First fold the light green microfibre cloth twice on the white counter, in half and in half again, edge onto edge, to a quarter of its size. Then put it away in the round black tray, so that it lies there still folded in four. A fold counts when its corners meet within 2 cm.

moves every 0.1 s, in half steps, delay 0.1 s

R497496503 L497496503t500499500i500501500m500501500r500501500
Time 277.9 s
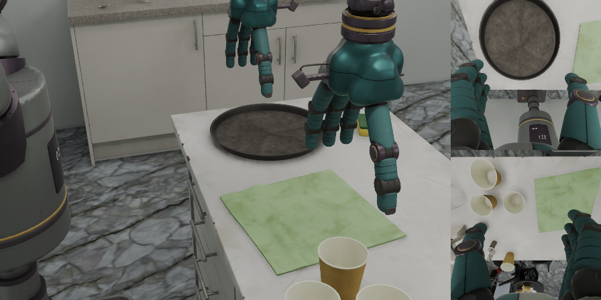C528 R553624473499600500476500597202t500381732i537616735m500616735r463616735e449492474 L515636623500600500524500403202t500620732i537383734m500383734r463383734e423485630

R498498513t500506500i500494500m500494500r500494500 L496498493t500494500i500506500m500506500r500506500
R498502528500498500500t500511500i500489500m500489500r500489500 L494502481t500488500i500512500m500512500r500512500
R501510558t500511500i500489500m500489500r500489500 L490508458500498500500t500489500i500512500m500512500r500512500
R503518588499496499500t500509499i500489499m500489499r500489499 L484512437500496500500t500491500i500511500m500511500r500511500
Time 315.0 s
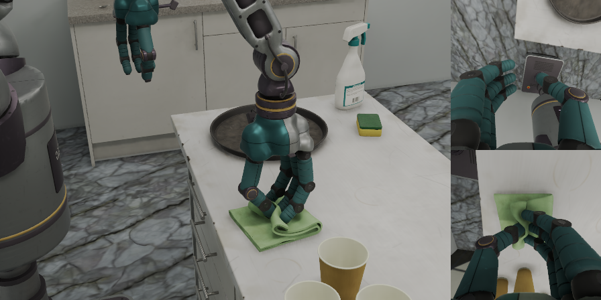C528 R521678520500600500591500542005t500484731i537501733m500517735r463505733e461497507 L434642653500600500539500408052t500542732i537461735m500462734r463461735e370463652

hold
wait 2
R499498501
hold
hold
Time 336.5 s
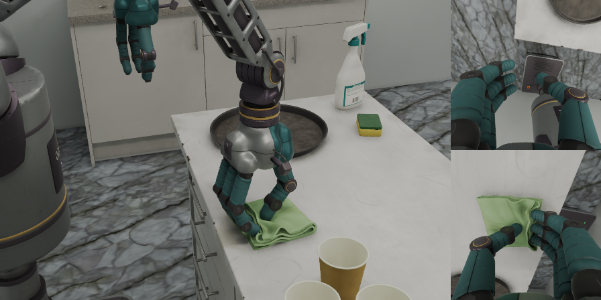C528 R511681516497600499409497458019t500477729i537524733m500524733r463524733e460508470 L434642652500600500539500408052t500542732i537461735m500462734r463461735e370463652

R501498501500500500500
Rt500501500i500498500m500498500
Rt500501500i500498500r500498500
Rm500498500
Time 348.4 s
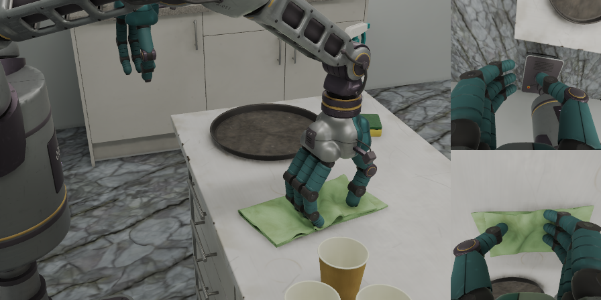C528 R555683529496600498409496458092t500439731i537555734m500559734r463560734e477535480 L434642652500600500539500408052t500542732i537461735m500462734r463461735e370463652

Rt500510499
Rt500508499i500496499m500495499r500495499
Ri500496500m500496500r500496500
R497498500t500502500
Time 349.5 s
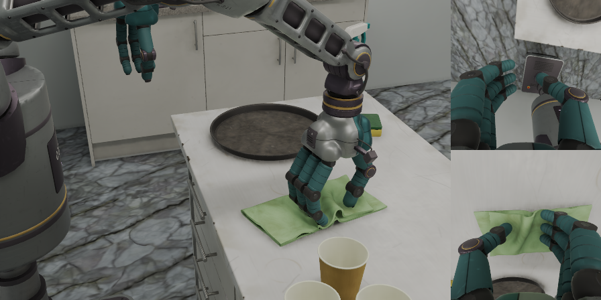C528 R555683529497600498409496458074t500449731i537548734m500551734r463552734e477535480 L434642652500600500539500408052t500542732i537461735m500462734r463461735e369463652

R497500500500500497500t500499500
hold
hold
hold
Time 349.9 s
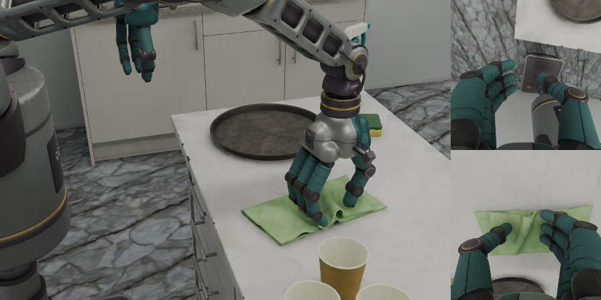C528 R555683529498600499409498458074t500449731i537548734m500551734r463552734e476535480 L434642652500600500539500408052t500542732i537461735m500462734r463461735e370463652

R500500500t500498500i500501500m500501500r500501500
R501500501t500493500i500506500m500504500r500504500
R503500503t500489501i500511500m500508500r500507500
R503500503t500489501i500511500m500508500r500507500
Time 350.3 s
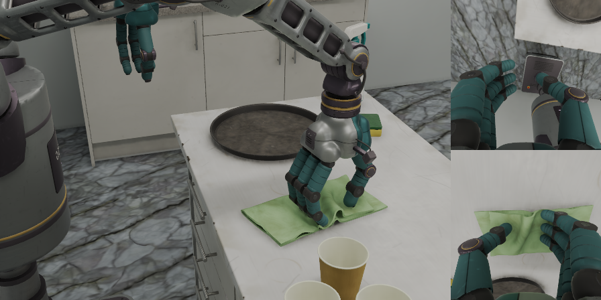C528 R555683529498600499409498458079t500446731i537551734m500553734r463554734e477535480 L434642652500600500539500408052t500542732i537461735m500462734r463461735e370463652

R503500503t500490500i500509500m500508500r500507500
R504500502t500491500i500507500m500506500r500505500
R505500503m500505500r500504500
Rt500493501i500504501
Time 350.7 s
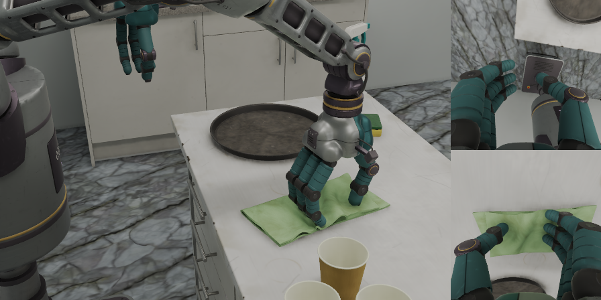C528 R557683529498600499409498458095t500438731i537561734m500561734r463561734e477536481 L434642652500600500539500408052t500542732i537461735m500462734r463461735e369463652

R501500504
Rm500501501r500501501
R499500501t500502500i500499500m500499500r500499500
Rt500507499i500496499m500496500r500496500
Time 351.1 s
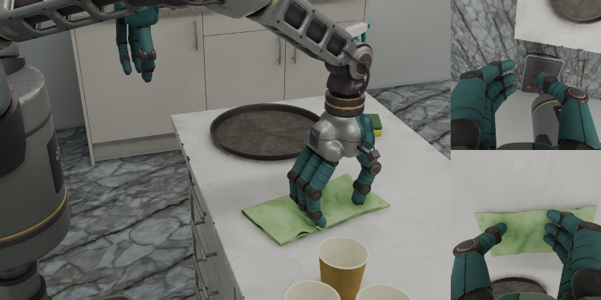C528 R557683530498600499409498458099t500435732i537563735m500563735r463563735e477536481 L434642652500600500539500408052t500542732i537461735m500462734r463461735e370463652

R497496500t500511499i500494499m500495499r500495499
R497490500m500495500r500495500
R497478500t500509499i500495500m500494500r500495500
R500460506501506501500t500507499i500494500m500494500r500494500
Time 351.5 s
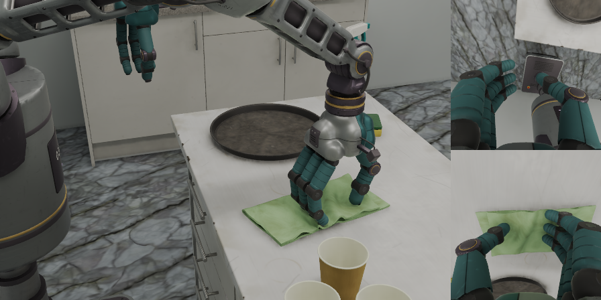C528 R557681530498600499409498458084t500445731i537558734m500557734r463557734e477535481 L435642652500600500539500408052t500542732i537461735m500462734r463461735e369463652

R504438510500512500500t500507500i500494500m500494500r500494500
R509438513500538500500t500506500i500494500m500494500r500494500
R509456513500570500500t500506500i500495500m500495500r500494500
R508478509500572500500t500501501r500497500
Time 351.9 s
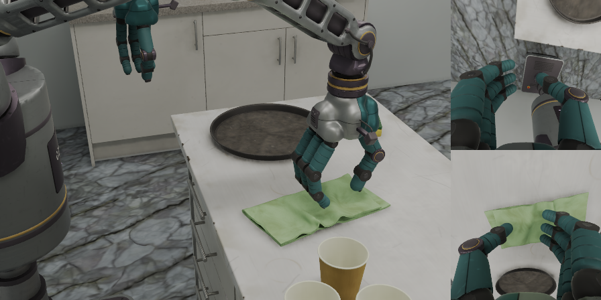C528 R559671532498600500401498484070t500453731i537551734m500550734r463551734e475529484 L434642652500600500539500408052t500542732i537461735m500462734r463461735e369463652

R504490504499538499500t500503501i500492500m500493500r500493500
Ri500489500m500489500r500490500
R497498500500498500500t500504500m500496500
Rt500504500i500496500m500496500r500496500
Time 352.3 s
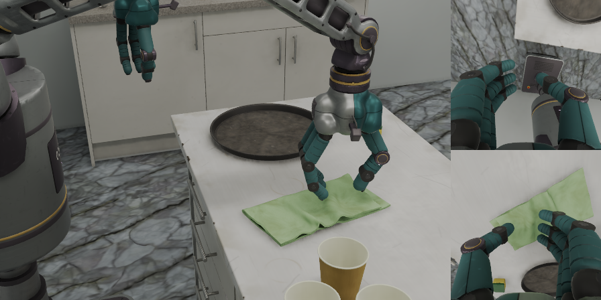C528 R560670533498600500400498502058t500455731i537541734m500542734r463541734e475528485 L435642652500600500539500408052t500542732i537461735m500462734r463461735e369463652

R497496500t500501500i500501500m500499500r500501500
R497496500500500500500t500504499i500499500m500497500r500499500
Rt500497500i500503500m500502500r500503500
R497496500500510500500t500491500i500508500m500508500r500508500
R496496498500522500500t500485501i500514501m500514501r500514501
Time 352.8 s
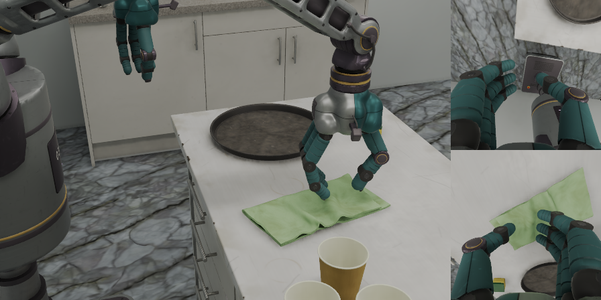C528 R560670533498600500400498502056t500457731i537541734m500541734r463542734e475528486 L434642652500600500539500408052t500542732i537461735m500462734r463461735e369463652

R492496497499544499500t500482500i500517500m500517500r500517500
R488494495499564499500t500482500i500517500m500517500r500517500
R485494492500578497500
R485494492501582499500
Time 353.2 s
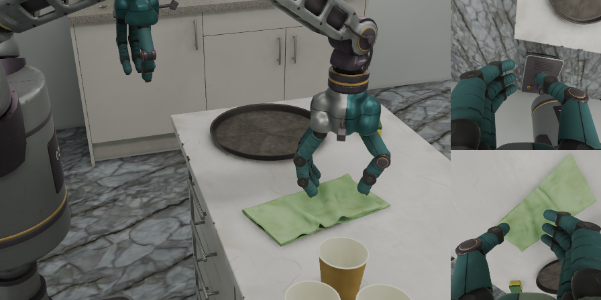C528 R558670532499600500408499538095t500437731i537561734m500561734r463561735e474523487 L434642652500600500539500408052t500542732i537461735m500462734r463461735e369463652

R485496492500584500500
R485496492499584501500
R486498494499582501500
R485500495500582500500
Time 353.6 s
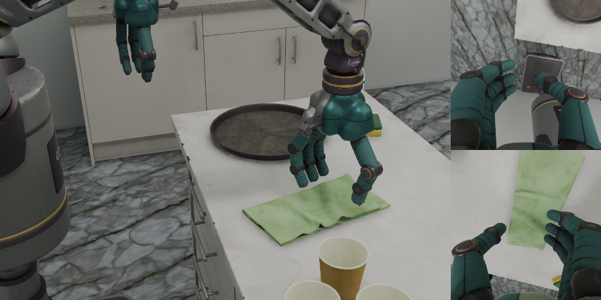C528 R556670530500600501447499585103t500433731i537564734m500564734r463565734e472518491 L434642652500600500539500408052t500542732i537461735m500462734r463461735e370463652

R483500493500582500500
R485498492500582500500
R485502492500582500500
R485504492501582501500
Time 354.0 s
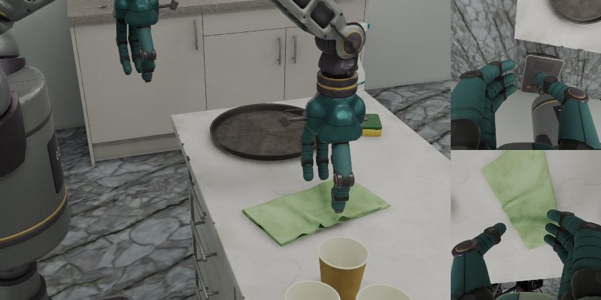C528 R553671529501600501507499600103t500433731i537564734m500564734r463565734e470513496 L434642652500600500539500408052t500542732i537461735m500462734r463461735e370463652

R485506492503582500500
R486504494503582500500
R485504492501580499500
R485506495500574500500
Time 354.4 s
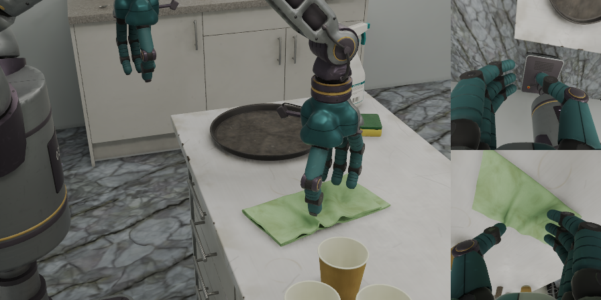C528 R551673527502600502557498582103t500433731i537564734m500564734r463565734e469511500 L434642652500600500539500408052t500542732i537461735m500462734r463461735e370463652

R488504495500558500500
R492502497501538501500
R495498497500518500500
R497498497500506500500
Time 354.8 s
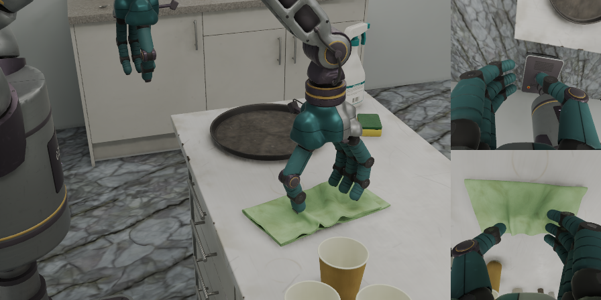C528 R549674526503600501588497547103t500433731i537564734m500564734r463565734e468508505 L434642653500600500539500408052t500542732i537461735m500462734r463461735e369463652

hold
hold
hold
R499504501
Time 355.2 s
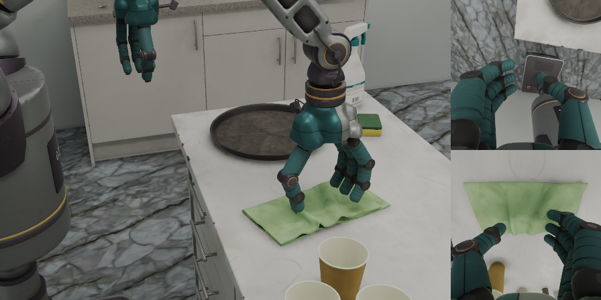C528 R549675526503600501588497547103t500433731i537564734m500564734r463565734e468508505 L434642653500600500539500408052t500542732i537461735m500462734r463461735e369463652

R499514501
R497526500
R499532499
R496530498
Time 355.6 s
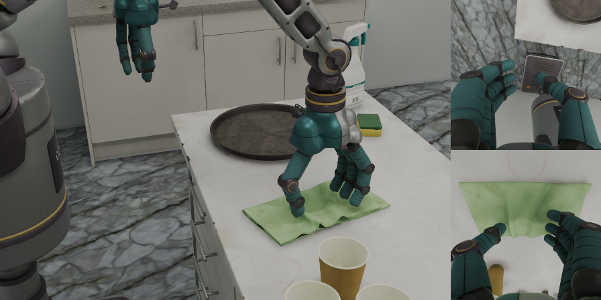C528 R549680526502600501588497547103t500433731i537564734m500564734r463565734e470512506 L434642653500600500539500408052t500542732i537461735m500462734r463461735e369463652

R497520500
R497508500
R497504500
Rt500500501
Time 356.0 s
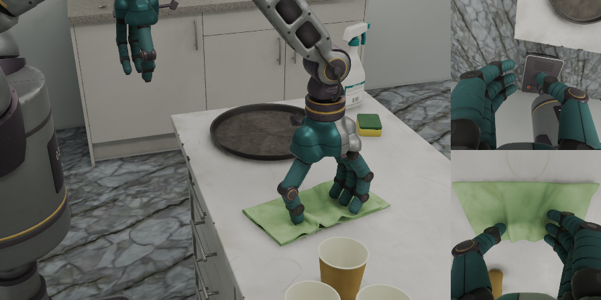C528 R549683526502600501588497547103t500433731i537564734m500564734r463565734e472514506 L434642652500600500539500408052t500542732i537461735m500462734r463461735e369463652

R499500499
hold
hold
Rt500498500i500502500m500502500r500502500
Rt500491500i500508500m500508500r500508500
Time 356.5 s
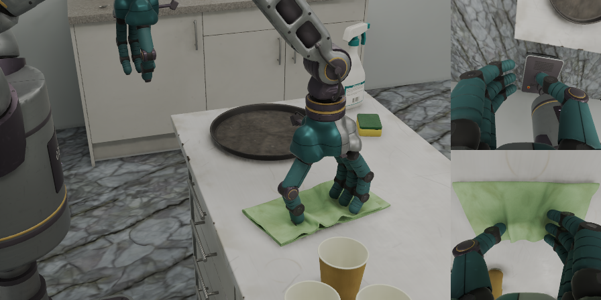C528 R549683526502600501588498547104t500433732i537564734m500564734r463565734e472514506 L434642653500600500539500408052t500542732i537461735m500462734r463461735e370463652

R500500500t500488500i500509500m500509500r500510500
R501502501t500487500r500507500
R503502503t500490500
R503500503500500500500t500492500
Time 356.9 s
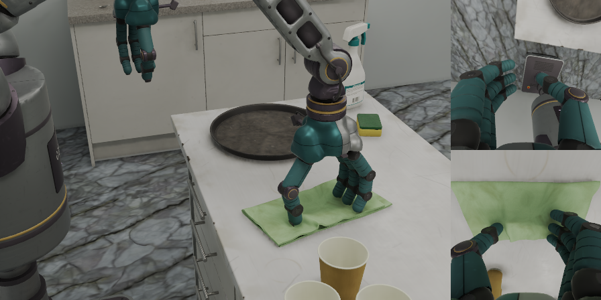C528 R550683527502600501588498547121t500423732i537572734m500572734r463573734e472515507 L434642653500600500539500408052t500542732i537461735m500462734r463461735e370463652

R501500501t500494500i500502500
R501500501t500496500m500502500
R501500501t500498500
Rt500499499
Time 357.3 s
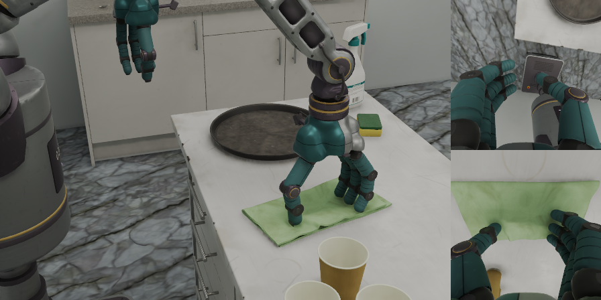C528 R551683527502600501588498547126t500419732i537573734m500573734r463573734e472516507 L434642652500600500539500408052t500542732i537461735m500462734r463461735e369463652

Rt500501500
Rt500502500r500502500
Rt500503500i500502500
R499496499500500500500
R499486499t500504501i500502501m500502501
R500474500501500499500
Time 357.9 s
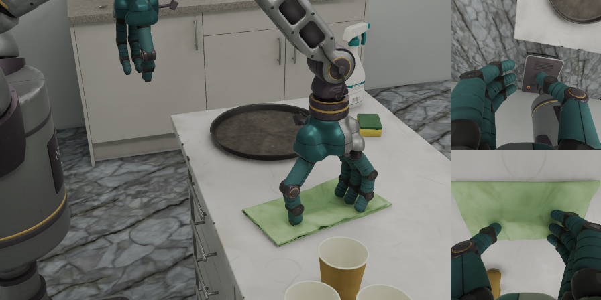C528 R551683527501600500588499547125t500421731i537574734m500574734r463574734e472515507 L434642653500600500539500408052t500542732i537461735m500462734r463461735e369463652

R499460501t500503500m500500501
R497452500t500502500i500499500m500499500r500499500
R497464500t500505499i500497499m500497499r500497500
R499482499t500499500i500501499m500501499r500499500
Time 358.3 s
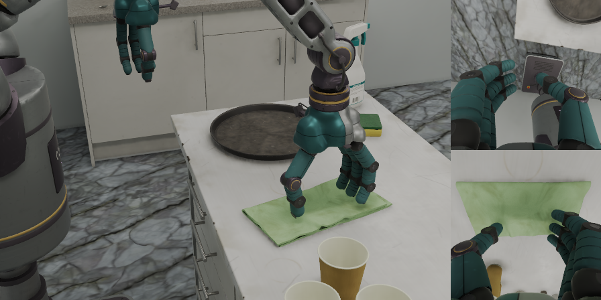C528 R551676527502600501588497547123t500424732i537575735m500575735r463574734e470511506 L434642652500600500539500408052t500542732i537461735m500462734r463461735e369463652

Rt500499500i500499500m500500499
hold
Ri500499500m500499500
hold
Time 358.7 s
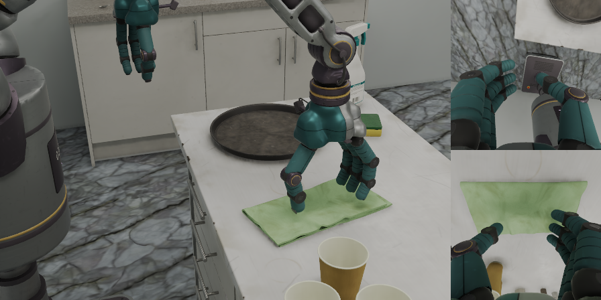C528 R551675527502600501588498547121t500424732i537574735m500574734r463573734e469510506 L435642652500600500539500408052t500542732i537461735m500462734r463461735e369463652

hold
hold
hold
R501494501t500504500i500495500m500495500r500495500
R507490507t500510500i500490500m500489500r500490500
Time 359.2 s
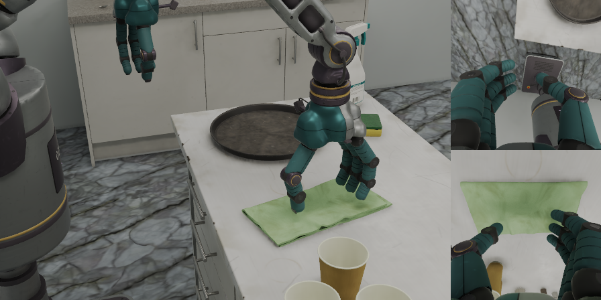C528 R551675527502600501588498547121t500424732i537573734m500573734r463573734e469510506 L434642652500600500539500408052t500542732i537461735m500462734r463461735e369463652

R515482514t500512500i500488500m500488500r500488500
R521478521t500512500i500488500m500488500r500488500
R527474524t500511500i500488500m500488500r500488500
R530476527t500512500i500488500m500488500r500488500
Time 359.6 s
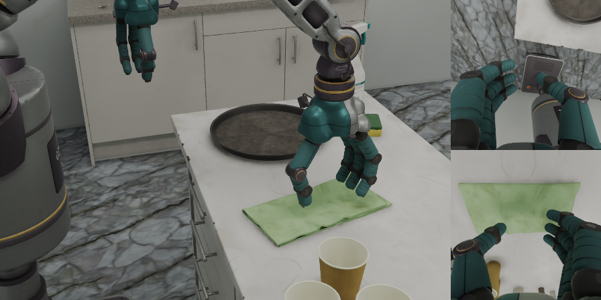C528 R555671531502600501588498547095t500437732i537560734m500559734r463559734e470512508 L434642652500600500539500408052t500542732i537461735m500462734r463461735e369463652

R530478527t500512500i500488500m500488500r500488500
R530480527t500512500i500488500m500488500r500488500
R531484529499500501500t500512500i500488500m500489500r500489500
R534486529t500505500i500495500m500495500r500495500
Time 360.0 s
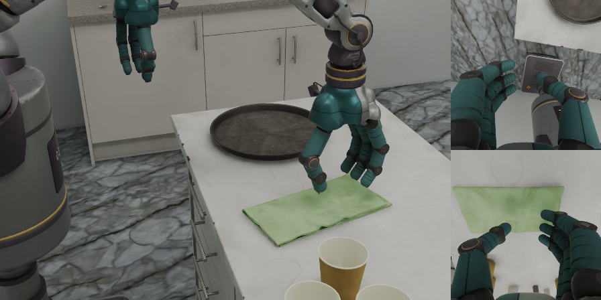C528 R561668536501600501588499547066t500450732i537545735m500545734r463545735e472515513 L434642653500600500539500408052t500542732i537461735m500462734r463461735e369463652

R534492532497500503500t500505500i500496500m500496500r500496500
R534494529497500503500t500502499i500499500m500499500r500499500
R534496532498500504500t500505499i500498500m500498500r500498500
R534496529498500504500t500501500i500499500m500501500r500499500
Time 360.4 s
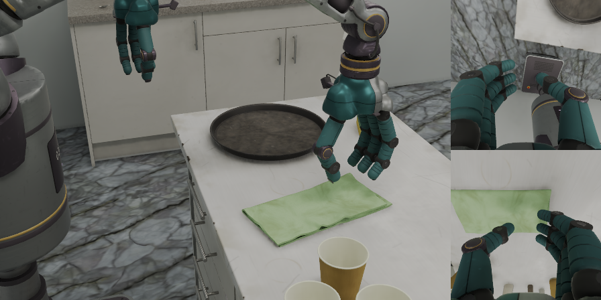C528 R568666542498600499588502547057t500455732i537540734m500540734r463540734e475522517 L434642653501600500539500408052t500542732i537461735m500462734r463461735e369463652

R531498529497500503500t500503500i500498500m500499500r500498500
R530498527497500503500t500501500i500499500r500499500
R521498521t500502500i500499500r500499500
R513498512t500501500i500501500r500501500
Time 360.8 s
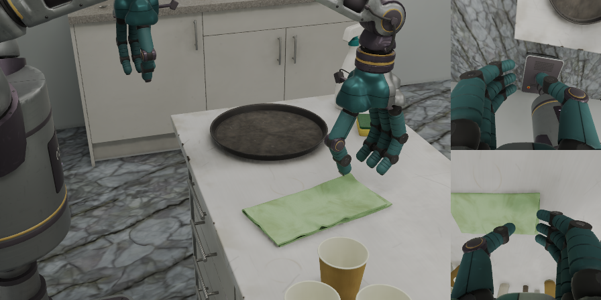C528 R575666549493600497588507547053t500458732i537538734m500539734r463538734e480538525 L434642653501600500539500408052t500542732i537461735m500462734r463461735e369463652

hold
hold
hold
R499496499500500500500
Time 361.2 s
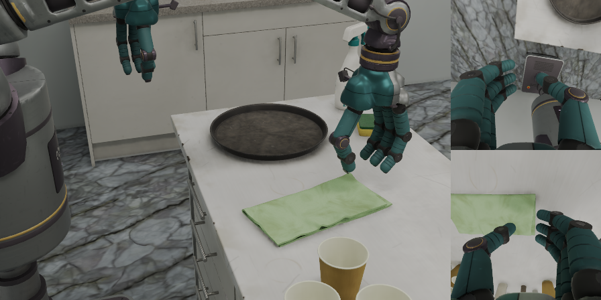C528 R576666550494600497588507547052t500459732i537539734m500539734r463539734e480538525 L434642653500600500539500408052t500542732i537461735m500462734r463461735e369463652

R500500500
R499512499500498500500
R499526499500496497500
R500542497500496494500
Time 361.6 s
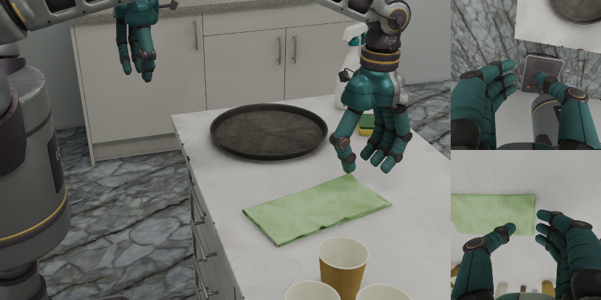C528 R577668550494600497588507547052t500459732i537539734m500539734r463539734e481540526 L434642653500600500539500408052t500542732i537461735m500462734r463461735e369463652

R500554497500496494500
R502558496502496496500
R501554499
R500540497500498497500
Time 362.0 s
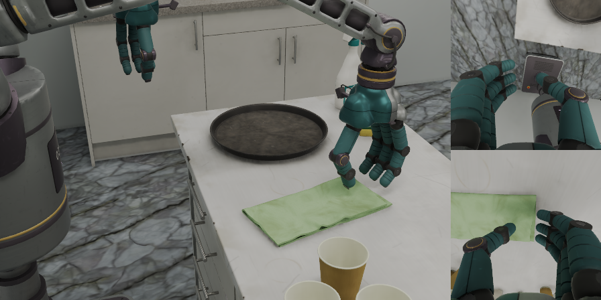C528 R578680550496600497587505550052t500459732i537539734m500539734r463539734e482546526 L434642653500600500539500408052t500542732i537461735m500462734r463461735e369463652

R496528498
R497514497500500497500
R497510497
R497506497
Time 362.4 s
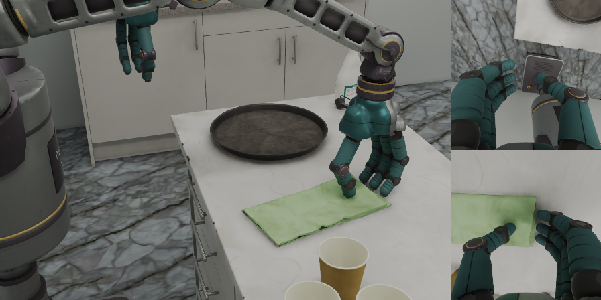C528 R578684550497600497586504550052t500459731i537539734m500539734r463539734e483549526 L434642653501600500539500408052t500542732i537461735m500462734r463461735e369463652

R497504497t500499501
Ri500500501
hold
hold
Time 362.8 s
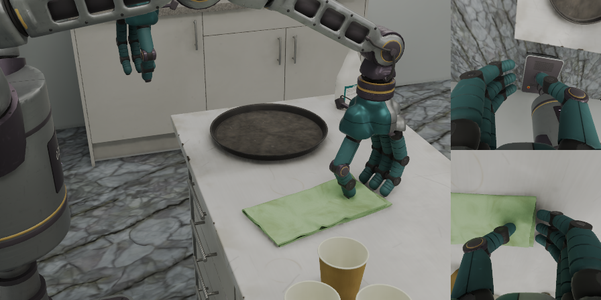C528 R578684550496600497586505550052t500459732i537538735m500539734r463539734e483548526 L434642653500600500539500408052t500542732i537461735m500462734r463461735e370463652

Rt500504500i500495500m500496500r500495500
R493504495t500505500
R492502494i500495500m500496500
R492502494t500505500i500495500m500496500r500495500
R492502494t500504500i500495500m500496500r500495500
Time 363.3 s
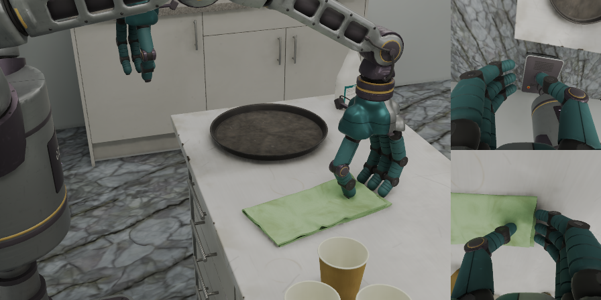C528 R577684549496600497586505550044t500462732i537534735m500535734r463535734e482547526 L434642653500600500539500408052t500542732i537461735m500462734r463461735e369463652

R489502494t500504500i500495500m500496500r500495500
R489500494t500504500i500495500m500496500r500495500
R491500492t500504500i500495500m500496500r500495500
R491502492t500503501i500495500m500496500r500495500
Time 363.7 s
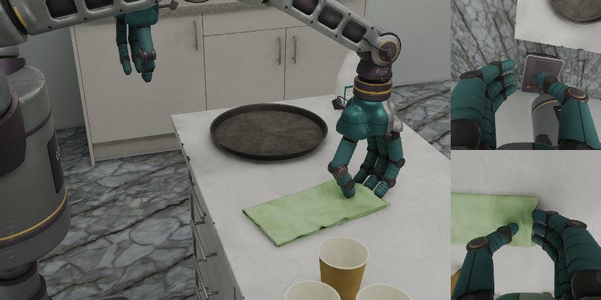C528 R576684548497600497586504550034t500467731i537528735m500530734r463528734e482544525 L434642653500600500539500408052t500542732i537461735m500462734r463461735e369463652

R489502494t500503501i500495500m500496500r500495500
R489500494t500503501i500495500m500496500r500495500
R491502492t500503501i500495500m500496500r500495500
R491502492t500503501i500495500m500496500r500495500
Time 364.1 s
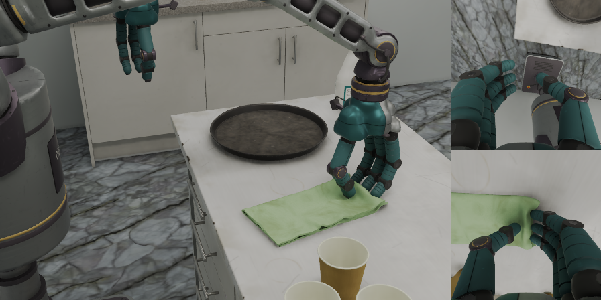C528 R574684548497600497586504550025t500473731i537523735m500526734r463523734e482543524 L434642653500600500539500408052t500542732i537461735m500462734r463461735e369463652

R489502494t500503501i500495500m500496500r500495500
R489502494t500503501i500495500m500496500r500495500
R490502495t500503501i500494500m500496500r500495500
R493502495t500503501i500494500m500495500r500495500
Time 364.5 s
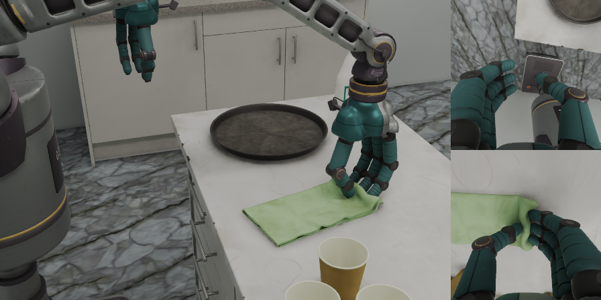C528 R573684547497600497586504550014t500479731i537516735m500521734r463517735e481540523 L434642653500600500539500408052t500542732i537461735m500462734r463461735e369463652

Rt500503501i500494500m500495500r500495500
Rt500504501i500494500m500495500r500495500
Rt500499501i500494500m500494500r500494500
Rt500499500i500494499m500493499r500494500
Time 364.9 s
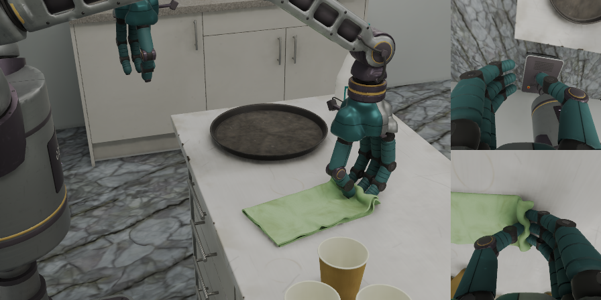C528 R572683547497600497586504550009t500481732i537510735m500519735r463511735e481540523 L434642653500600500539500408052t500542732i537461735m500462734r463461735e369463652

Rm500493499r500494499
Rt500501499i500498499m500498499r500499499
Rt500505499i500498499m500497499r500499499
Rt500508498i500496499m500495498r500498499
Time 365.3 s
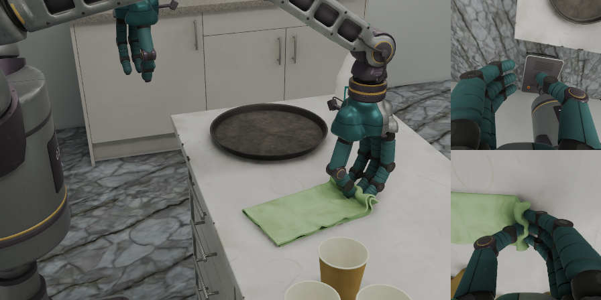C528 R573683547497600497586504550008t500480732i537506735m500516735r463507734e481540523 L434642653500600500539500408052t500542732i537461735m500462734r463461735e369463652

Rt500510496i500495498m500494497r500496498
Ri500496498
hold
Rt500508497
Rm500493498
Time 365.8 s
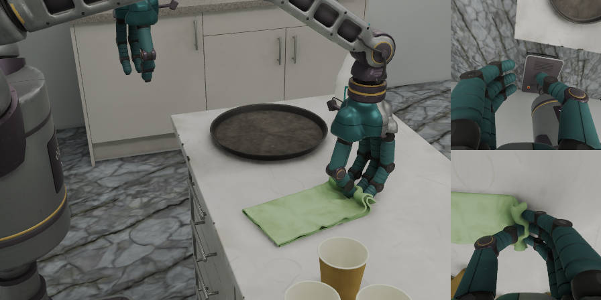C528 R572683546497600497586504550006t500482731i537503733m500516735r463505733e481540523 L434642653500600500539500408052t500542732i537461735m500462734r463461735e369463652

R496494498
R495484497
R489466494
R478438487
R467414484
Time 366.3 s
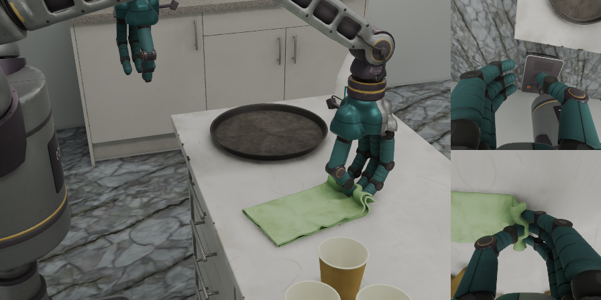C528 R572681546497600497586504550006t500483731i537503733m500516735r463504733e480537522 L435642653500600500539500408052t500542732i537461735m500462734r463461735e369463652

R455406476
R442416468
R429436459501502501500r500499500
R419460454
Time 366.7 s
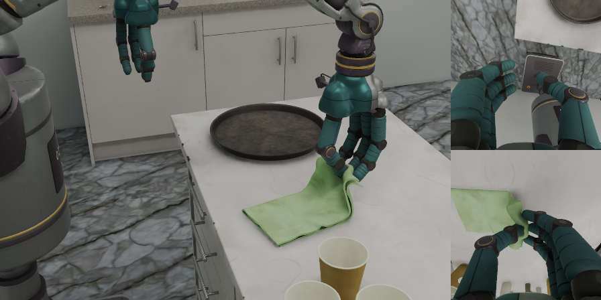C528 R562663541499600498586502550006t500483731i537503733m500517735r463504733e470511515 L434642653500600500539500408052t500542732i537461735m500462734r463461735e369463652

R415492450501504501500
R416520451503504503500
R419546454503502503500
R427558458
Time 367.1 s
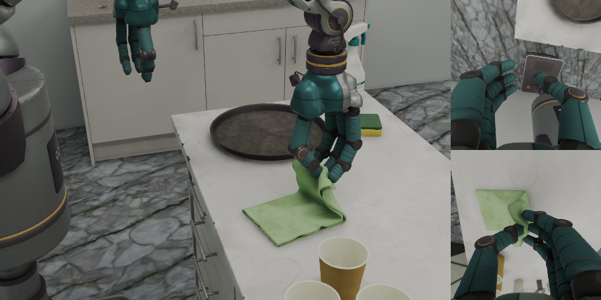C528 R545663531501600500588499548006t500483731i537503733m500517735r463504733e463500507 L434642653500600500539500408052t500542732i537461735m500462734r463461735e370463652

R434562462
R442558468500502503500
R455542476
R471522486
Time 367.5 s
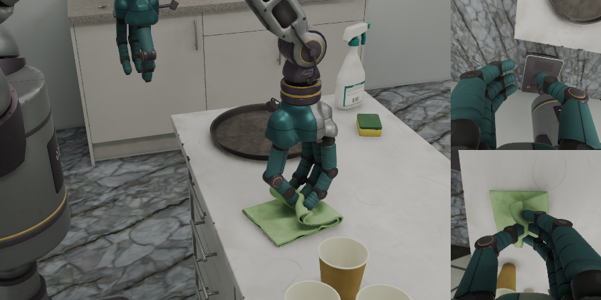C528 R532676524501600500588499548006t500483731i537503733m500517735r463504733e464501504 L435642652500600500539500408052t500542732i537461735m500462734r463461735e370463652

R486506494
hold
R499496499
hold
